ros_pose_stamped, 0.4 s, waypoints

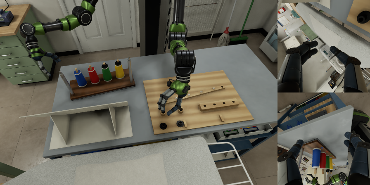R 715 -377 95, -11 40 -91, -96 -28 -1, 110, tips 0 -65 146, 12 62 147, -12 63 147. L 797 387 179, 85 -24 -47, -21 66 -72, 32, tips 0 25 146, 12 -24 146, -12 -24 146. Base. Camera 1182 448 813, -54 -27 -80, -40 92 -4
right_pose: {position: {x: 0.7146, y: -0.3768, z: 0.0952}, orientation: {x: -0.781, y: 0.587, z: 0.170, w: 0.131}}
right_gripper: {position: 0.1101}
right_thumb: {thumb_x: 0.0000, thumb_y: -0.0646, thumb_z: 0.1460}
right_index: {index_x: 0.0115, index_y: 0.0623, index_z: 0.1471}
right_middle: {middle_x: -0.0115, middle_y: 0.0629, middle_z: 0.1468}
left_pose: {position: {x: 0.7966, y: 0.3868, z: 0.1794}, orientation: {x: -0.284, y: 0.810, z: -0.297, w: 0.418}}
left_gripper: {position: 0.0319}
left_thumb: {thumb_x: 0.0000, thumb_y: 0.0253, thumb_z: 0.1458}
left_index: {index_x: 0.0115, index_y: -0.0236, index_z: 0.1464}
left_middle: {middle_x: -0.0115, middle_y: -0.0237, middle_z: 0.1462}
base: {forward: 0.0000, left: 0.0000, turn_left: 0.000}

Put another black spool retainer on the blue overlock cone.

right_pose: {position: {x: 0.7144, y: -0.3770, z: 0.0952}, orientation: {x: -0.781, y: 0.587, z: 0.170, w: 0.131}}
right_gripper: {position: 0.1103}
right_thumb: {thumb_x: 0.0000, thumb_y: -0.0646, thumb_z: 0.1461}
right_index: {index_x: 0.0115, index_y: 0.0627, index_z: 0.1470}
right_middle: {middle_x: -0.0115, middle_y: 0.0633, middle_z: 0.1467}
left_pose: {position: {x: 0.7761, y: 0.3909, z: 0.1410}, orientation: {x: -0.031, y: 0.933, z: -0.190, w: 0.305}}
left_gripper: {position: 0.0321}
left_thumb: {thumb_x: 0.0000, thumb_y: 0.0252, thumb_z: 0.1459}
left_index: {index_x: 0.0115, index_y: -0.0243, index_z: 0.1472}
left_middle: {middle_x: -0.0115, middle_y: -0.0236, middle_z: 0.1462}
base: {forward: 0.0000, left: 0.0001, turn_left: 0.000}
